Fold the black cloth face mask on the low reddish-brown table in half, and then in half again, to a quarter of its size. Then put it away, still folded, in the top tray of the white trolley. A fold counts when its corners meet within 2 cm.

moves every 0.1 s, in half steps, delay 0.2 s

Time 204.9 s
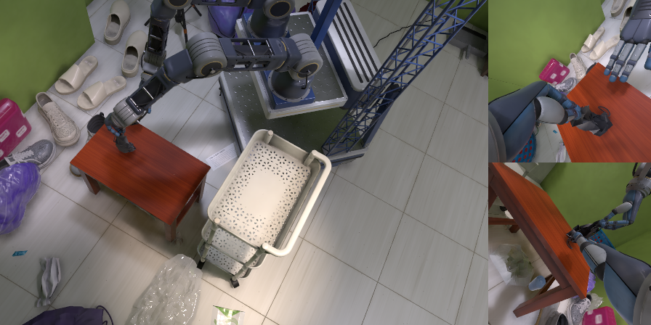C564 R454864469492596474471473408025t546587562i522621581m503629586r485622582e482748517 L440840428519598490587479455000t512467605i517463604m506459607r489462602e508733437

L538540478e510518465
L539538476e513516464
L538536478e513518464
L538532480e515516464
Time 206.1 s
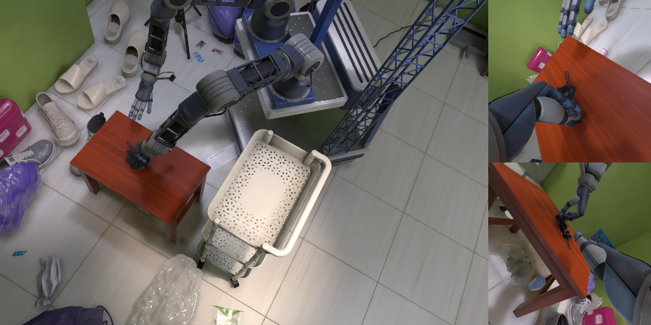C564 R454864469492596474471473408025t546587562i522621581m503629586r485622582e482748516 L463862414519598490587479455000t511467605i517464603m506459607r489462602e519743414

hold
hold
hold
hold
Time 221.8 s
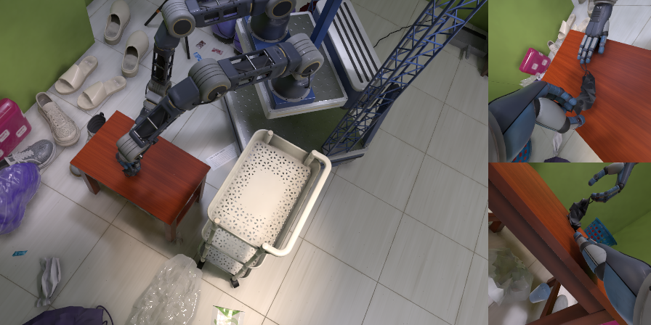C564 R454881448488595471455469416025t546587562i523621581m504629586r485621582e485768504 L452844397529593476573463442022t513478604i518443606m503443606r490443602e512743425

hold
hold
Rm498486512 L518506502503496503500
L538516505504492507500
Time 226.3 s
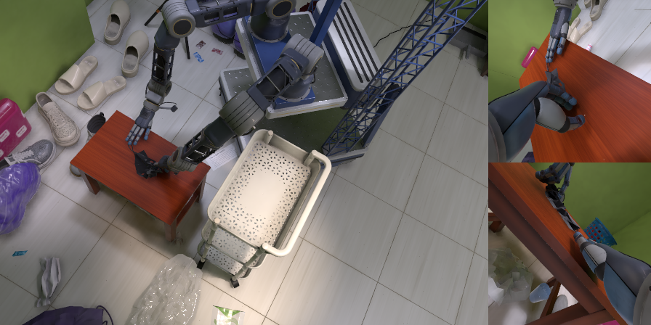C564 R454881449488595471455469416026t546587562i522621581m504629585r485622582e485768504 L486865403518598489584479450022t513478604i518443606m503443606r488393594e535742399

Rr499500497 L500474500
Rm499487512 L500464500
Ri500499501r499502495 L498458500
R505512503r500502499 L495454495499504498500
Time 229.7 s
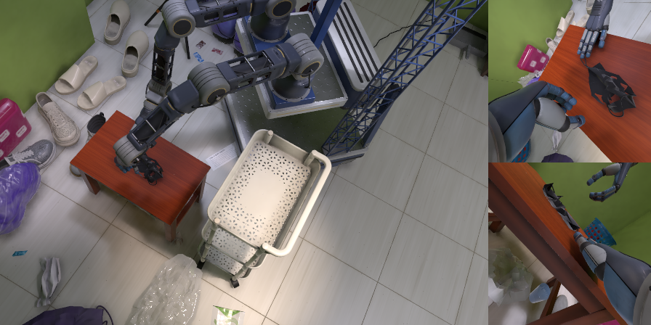C564 R454881449488595471455469416026t546587562i523621580m504629586r485621582e485768504 L451844394532591475571459443022t513478605i518443606m503443606r489443602e511747424

Lt500501500i500498500m500501499
Lt500509501i499489502m500509493r500505498
Ri500501499 Lt500520501i498479501m501518479r501516487
Lt501524500i496473498m501518467r502523470
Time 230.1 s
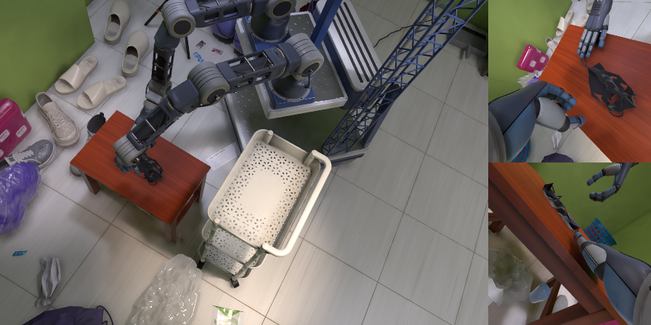C564 R454881448488595471455469416025t546587562i523620582m504629586r485622582e485768504 L452844394532591475572460443023t513479605i518442606m503444605r489443602e511746424

Lt500523498m502510471r502516463
Ri500502497m499484513 Lt500515497i497488497m501503481r501507472
Ri500501498 Lr500499485
Lm500500495r500500493
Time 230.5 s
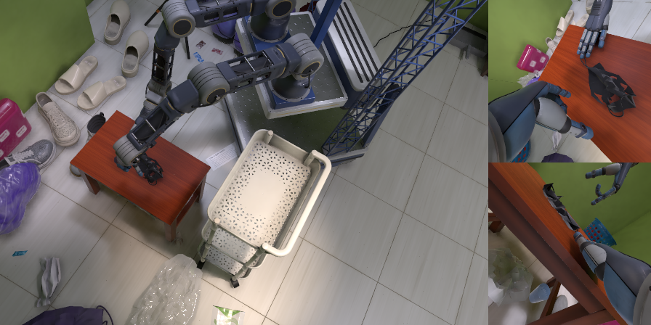C564 R454881448488595471455469416026t546587562i523621581m504629586r485622582e485768504 L452844394532591475572460443053t513505605i514414605m505463570r491466567e511746424

R507512506 Lt500499500i500501500m500500497r500500496
Ri500500499m499483514 L511508498501500502500t500491499i500509500e500500498
L524524495506500508500t500487495i500512496m500500499
Rm499483514 L539542491509500513500t500486488i500515487
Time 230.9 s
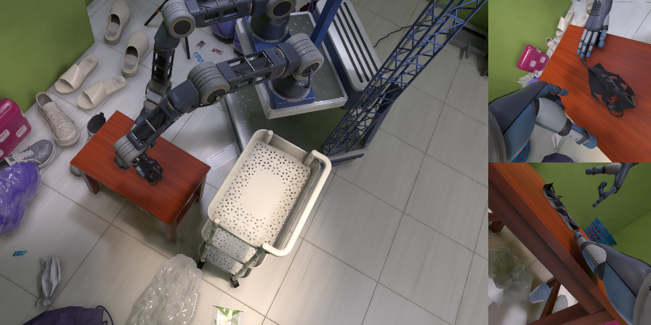C564 R454881448488595471455469416025t546587562i522621582m504628586r485622582e485768504 L452844394531592475572460443058t513509604i513413604m505464563r491466556e511746424

R507512506m499483514 L550554489512500517500t500488488i500512488
L556560489514500518500t501489492i501510492
Ri500501498 L559562487516500518500t501489497i501510498
R505512505i500501497 L552554490513500515500t501491499i501511500
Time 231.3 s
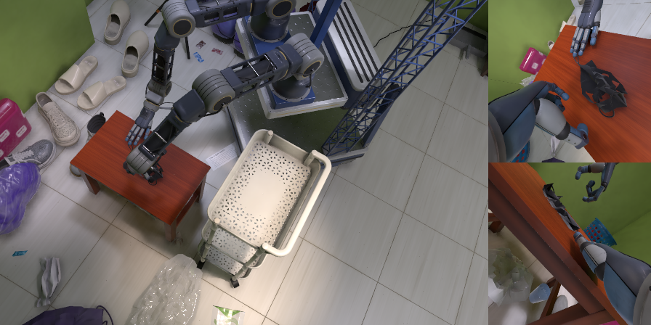C564 R454881448488595471455469416024t546587562i522620582m503628586r485621582e485768504 L461854392522596482575472440031t513491593i513431593m505464563r491466556e519748412

Ri501501497 L539540493509498513500t500497499i500501499
Ri501501497m499483515 L524524495506500508500t500496498i501503498m500500498r500500498
Ri501501497r500499501 Lt500495500i500503500m500500499r500500499
Ri500501496m499484514 Lt500501500i501505500
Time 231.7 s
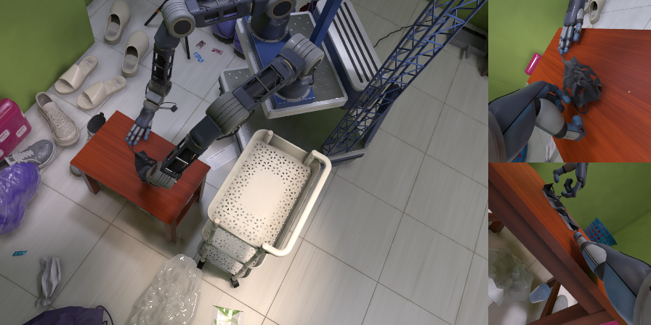C564 R454881448488595471455469416024t546587562i522620582m503628586r485621582e485768504 L470866390512599491578485439018t514482591i514440591m505464563r491466556e528754402

Ri500502495m499485514 Lt500501501i500502501m500500501r500500501
R505510505i500502496r501499501 Lt500500499i500502499
R505510505i500499501m500485514 L504502501501496504500t500496500i500503500
Rm500486513 L508508500504492507500t500495500
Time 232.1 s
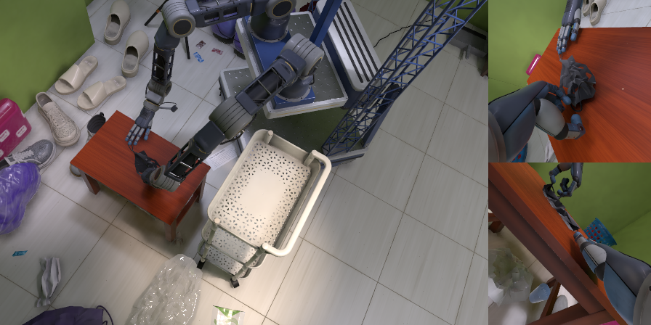C564 R454881448488595471455469416025t546587562i523621579m503629586r485622582e485768504 L471866390511599491578486438014t514481591i514444591m505464562r491466555e529754402

R505512503i500498503r500499501 L508512500506494508500i500502501
Ri500499502 L504514499t500500499i500501500
L502516500t501496498i501505498m500500499r500500499
Ri500501500 L502518500t501499500i500501500m500499500r501500500
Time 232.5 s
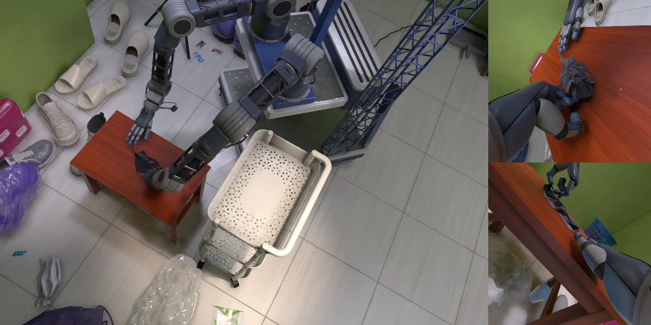C564 R454881449488595471455469416025t546587562i523620581m504629586r486622582e485768504 L472868390507600495580491441008t514476591i515446592m505464562r491466556e532757398

L500514500t501497500i501504499m500500499r500500499
L500510500t500500501i500498501m500500501r500500501
Rm499486512 L500506500
L502502500i499497501
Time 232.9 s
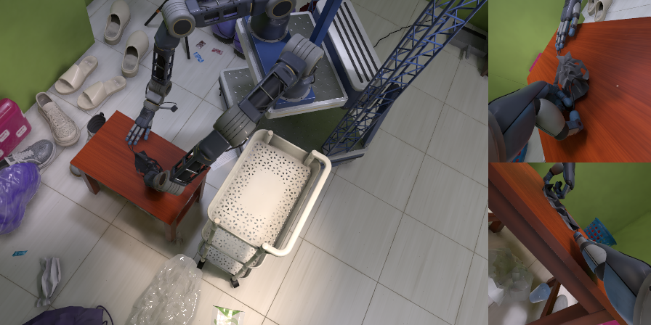C564 R454881448488595471455469416025t546587562i523621581m504629586r485621582e485768504 L472872390507600495580491441005t515474590i515450591m505463562r492466555e532761398

Li499496502
Rm499485513
Lt500499500i499498502
Lt500495500i500503502
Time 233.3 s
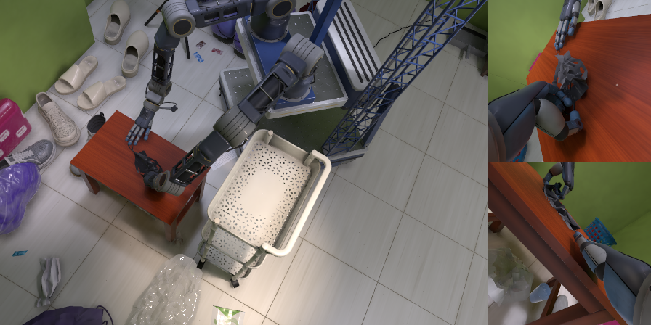C564 R454881448488595471455469416025t546587562i523621581m503629586r485622582e485768504 L472872390507600495580492441005t515474590i515449590m505464563r492466556e532761398

Rr500499502
L502500500t500496500i500503501
Lt500497500i500504501
R505510505 Lt500497500i501505500
L502500499t500497500
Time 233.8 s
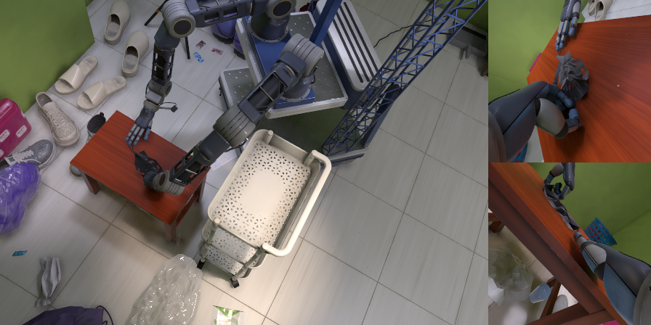C564 R454881448488595471455469416025t546587562i523621581m503629586r485622582e485768504 L471872390506600495580492441000t515469591i515452591m505464562r492466556e532760398

Lt500496500i501504500
L502500500t500496500i500504500
Rr499499501 Lt500496500i500504499
Lt500500499i500503499
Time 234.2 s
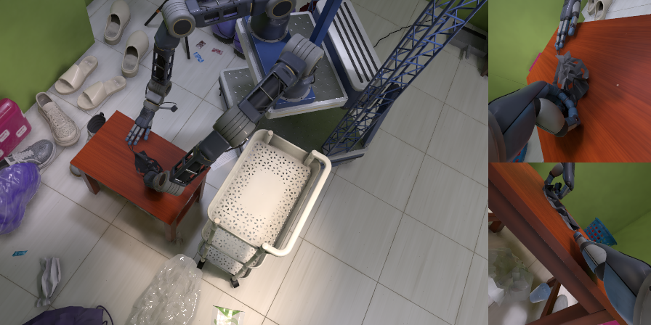C564 R454881448488595471455469416025t546587562i523621581m504629586r485622582e485768504 L471872390507600495580492441000t515466591i516456592m505464563r492466556e532760398

Lt501497498i501503498m500500499r500500499
Rr500499500 Lt501495497i501505497m500500497r500500497
hold
Rm500486513r500498501 Lm500500497
Rr500498502 Lm500500497r500500498
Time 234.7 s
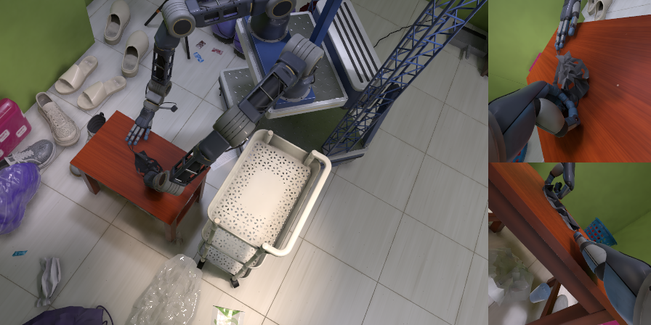C564 R454881448488595471455469416025t546587562i523621581m503629586r485622581e485768504 L471872390507600495580492441000t515467591i516457592m505463561r492466554e532760398

Rr500498502 Lr500500498
Lm500500497r500500498
Lr500500498
Lm500500498r500500498
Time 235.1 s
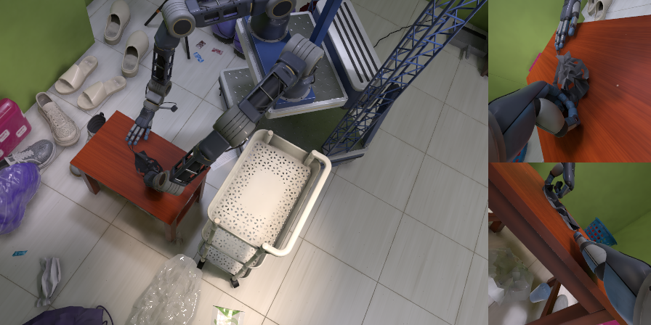C564 R454881449488595471455469416025t546587562i523621581m504629586r485621581e485768504 L471872390507600495580492441000t514467591i516457592m506463556r492466551e532760398

Lm500499498r500499498
hold
Lr500499499
L500498500r500499499
Rm499485513 L502496500
L504494499
L508488500
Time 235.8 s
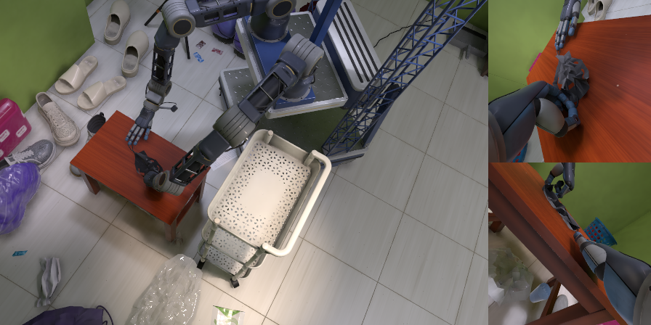C564 R454881449488595471455469416025t546587562i523621581m504629586r485621581e485768504 L472872390507600495580491441000t514467591i516457592m506462554r492464548e532760398

L510484500
Rr501499502 L514484503497500495500
L521488507492500490500
L527490509491500487500
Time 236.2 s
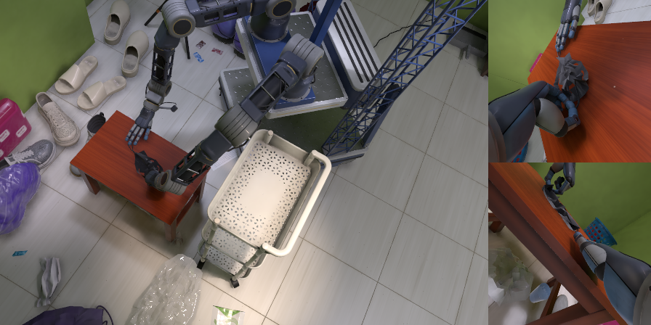C564 R454881448488595471455469416025t546587562i523621581m504629586r485621582e485768504 L474870390508599494580490441000t514467591i516457592m506462554r492464548e533756398

R505512505m499486513r500499502 L529492509491500486500
L529492509489500485500
Rm499486513r500499501 L527492509489500485500
L526494510491500487500
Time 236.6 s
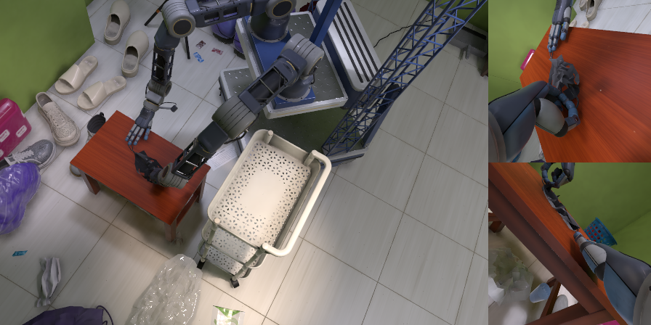C564 R454881449488595471455469416026t546587562i523621581m504629585r485622581e485768504 L480868391518597486579477442000t514467591i516457592m506462554r492464548e530749401

Rr500499501 L528494511491500487500
R505512503m499485513 L525494508491500487500
Rr500498502 L519496505492500490500
Ri500498502r500499502 L512496503495500495500
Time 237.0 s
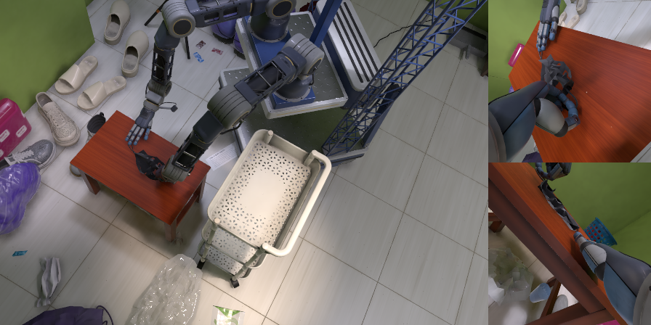C564 R454881449488595471455469416026t546587562i523621581m504629585r485623581e485768504 L486867393528594480576466445000t514467591i516457592m506462554r492464548e525744406

Ri500499500 L503496503499500498500
Ri500499501r500498502
Ri500500499m499485514r500497503
Ri499500500r500498502
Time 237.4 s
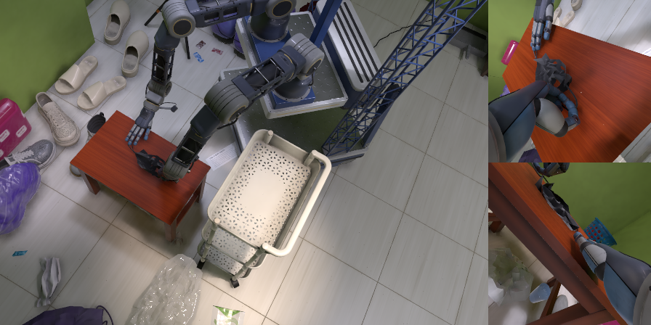C564 R454881448488595471455469416025t546587562i523620581m504629585r485622581e485768504 L487867393530593478575462445000t514467591i516457592m506462554r492464548e524743408

hold
Ri500500501
Rr499498502
hold
Ri500499500
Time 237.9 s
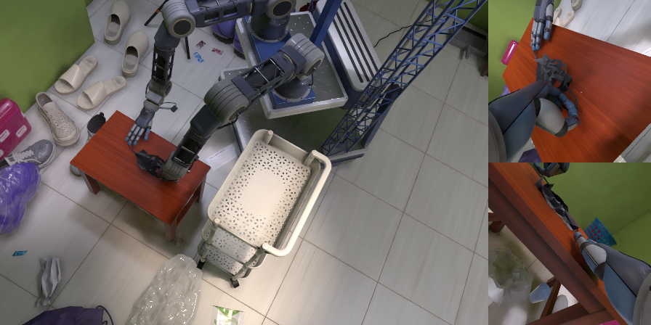C564 R454881448488595471455469416026t546587562i522621581m504629585r485622581e485768504 L487867393530593478575462445000t514467591i516457592m506462554r492464548e524743408

Ri500497502
Ri500499501
Ri501500500 L504498501
L506496499
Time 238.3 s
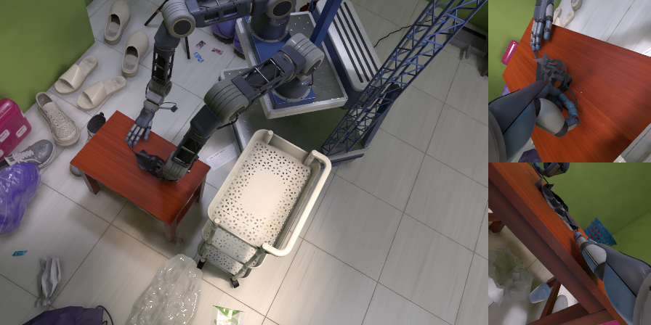C564 R454881448488595471455469416025t546587562i522620582m504629586r485622582e485768504 L487867393530593478575462445000t514467591i516457592m506462554r492464548e524743408

L508492500
L510490500
Rr500498503 L510488500
Ri499500500 L510488500
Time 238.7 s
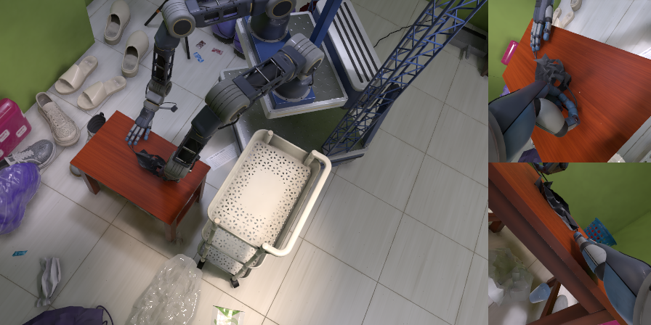C564 R454881448488595471455469416025t546587562i523620581m504629585r485622582e485768504 L489866393530593478575462445000t514467591i516457592m506462554r492464548e525741407

L512490501
Rr500496504 L512490501
L510490500
L509492498
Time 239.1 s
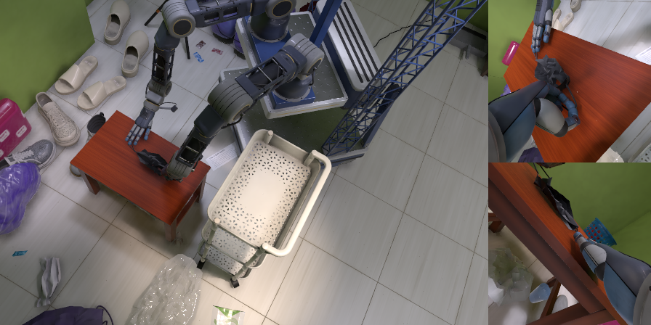C564 R454881448488595471455469416025t546587562i522620581m504629586r485622582e485768504 L492864394530593478575462445000t514467591i516457592m506462554r492464548e527739407

Rm499484513r500498501
L502498500
hold
R507512506r501497503
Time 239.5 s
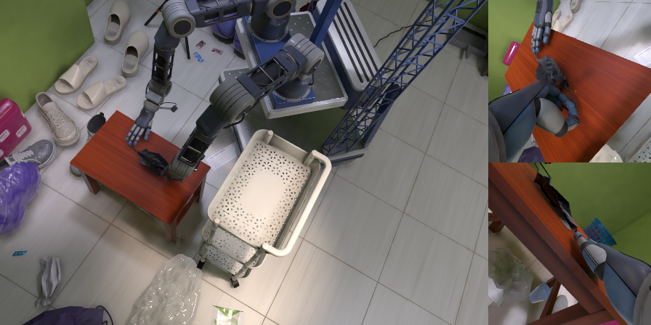C564 R454881448488595471455469416025t546587562i522620581m504628586r485621582e485768504 L493863393530593478575463445000t514467591i516457592m506462554r492464548e528738406

Rr501498503
hold
Rm499485514
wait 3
R505500505 L493488504
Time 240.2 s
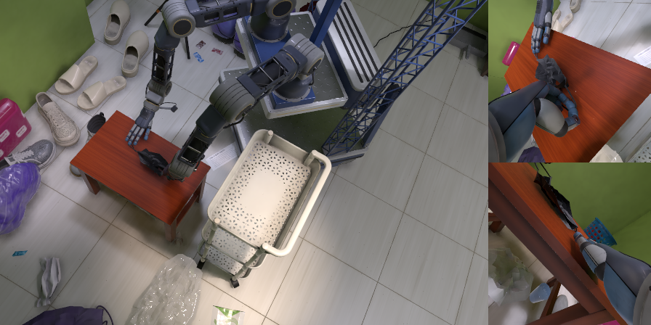C564 R454881448488595471455469416025t546587562i522621581m503629585r485622582e485768504 L493863393530593478575462445000t514467591i516457592m506462554r492464548e528738406

R505486505 L484478508
R504472507r500499501 L474468512
R503458513505498497500m500486511r499501499 L470462515
R501442531504496499500m500493505r499502498 L468458515
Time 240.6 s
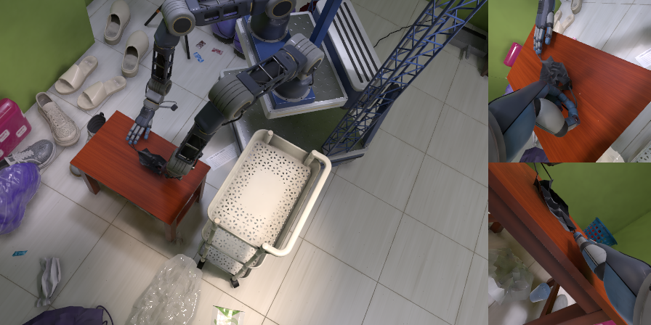C564 R454878449489596473455471416021t546587562i522620581m503620594r486620584e484764504 L489859395530593478575462445000t514467591i516457592m506462554r492464548e526735409

R499430547504492499500m501507494 L470458515
R499426553504490499500m501513489r500501499 L465450518501502502500
R501428556504492499500m501512489 L459440523503502505500
R500428558504492501500m500508492 L457434525503500505500e492462535
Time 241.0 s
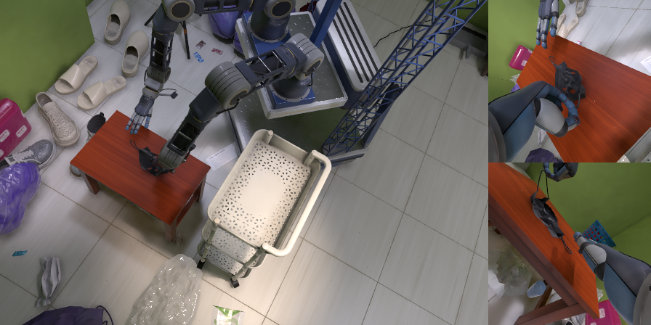C564 R454864458491596475459474413021t546587562i522620581m503621594r485622582e483748510 L482849398530593478575463445000t514467591i516457592m506462554r492464548e523728415

R501430556502490500500 L457432527503500505500
R501444546502492499500 L459430527503500505500
R501460531502494500500 L459430525503500505500
R500478516 L457432525505500505500
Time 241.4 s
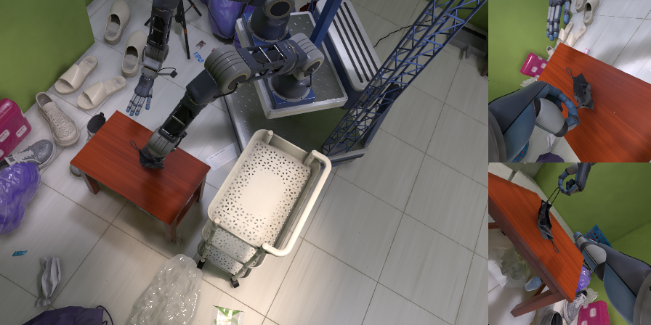C564 R454850470492597477465476410025t546587562i522620581m504628586r485622582e484734519 L472835404526594480576467444000t514467591i516457592m506462554r492464548e522720422

L459432525505500505500
L459432527503500505500
L459434525503500505500
L468446521503500503500
